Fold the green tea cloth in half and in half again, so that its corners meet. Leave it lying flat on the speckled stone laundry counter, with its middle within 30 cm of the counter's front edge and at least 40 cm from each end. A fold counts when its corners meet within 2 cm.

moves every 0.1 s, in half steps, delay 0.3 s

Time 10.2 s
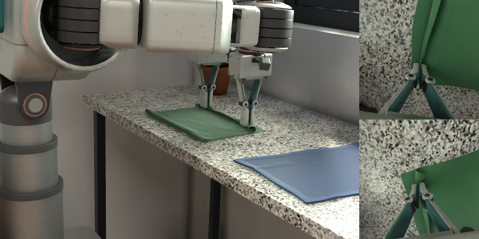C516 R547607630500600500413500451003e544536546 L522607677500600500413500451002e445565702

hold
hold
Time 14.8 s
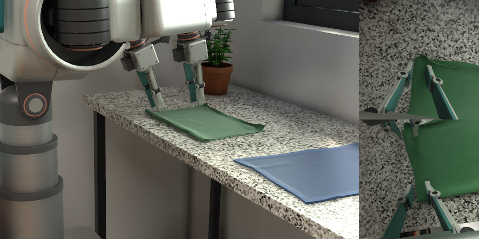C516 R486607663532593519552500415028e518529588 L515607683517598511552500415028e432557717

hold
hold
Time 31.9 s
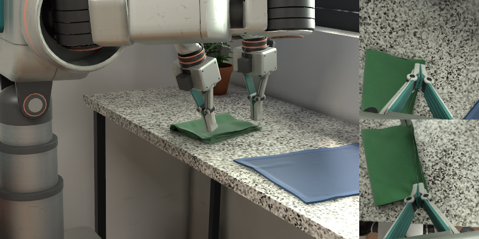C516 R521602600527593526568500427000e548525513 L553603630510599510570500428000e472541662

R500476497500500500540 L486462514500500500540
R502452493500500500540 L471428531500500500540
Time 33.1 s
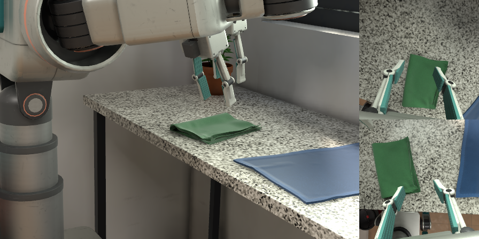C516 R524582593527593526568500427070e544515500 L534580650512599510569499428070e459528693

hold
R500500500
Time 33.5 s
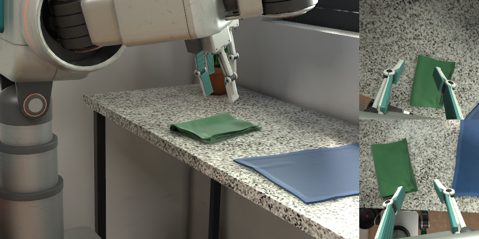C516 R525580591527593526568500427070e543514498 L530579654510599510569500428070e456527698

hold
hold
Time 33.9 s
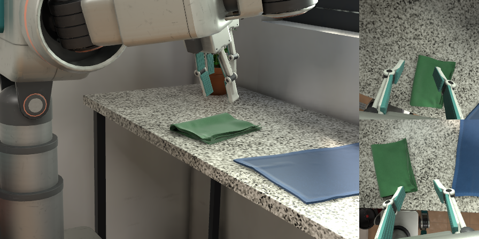C516 R525580591527593526568500427070e543514498 L530579654510599510569500428070e457527697

hold
hold
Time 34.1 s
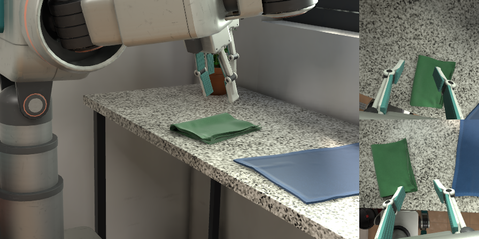C516 R525580591527593526568500427070e543514498 L530579654510599510569500428070e457527697

hold
hold
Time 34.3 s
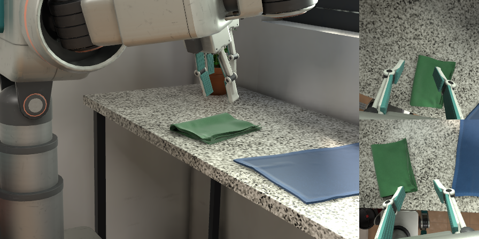C516 R525580591527593526568500427070e543514498 L530579654510599510569500428070e457527697

done
